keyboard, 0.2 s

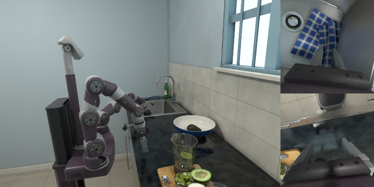R -9 542 924, 14 99 2, -14 0 99, 94. L 83 690 1677, 45 89 1, 22 -10 -97, 30. Camera 1513, -1 24 97, 100 6 0

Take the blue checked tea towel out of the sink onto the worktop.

L> d1 f5 s1
